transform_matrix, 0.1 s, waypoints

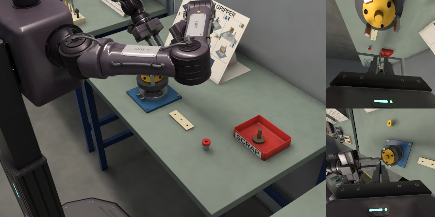R 483 -139 256, 0 71 -71, 0 -71 -71, 4. L 478 -86 224, 0 -72 -69, 100 0 0, 18. Base. Camera -347 -1036 963, 51 59 -63, 73 -68 -4
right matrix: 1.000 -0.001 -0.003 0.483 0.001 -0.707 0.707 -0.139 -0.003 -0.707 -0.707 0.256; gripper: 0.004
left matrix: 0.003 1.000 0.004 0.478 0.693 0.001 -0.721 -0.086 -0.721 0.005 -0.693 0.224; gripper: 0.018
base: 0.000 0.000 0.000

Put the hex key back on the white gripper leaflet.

right matrix: 1.000 -0.001 -0.003 0.482 0.001 -0.707 0.707 -0.138 -0.002 -0.707 -0.707 0.257; gripper: 0.000
left matrix: 0.003 1.000 0.006 0.477 0.693 0.002 -0.721 -0.088 -0.721 0.007 -0.693 0.222
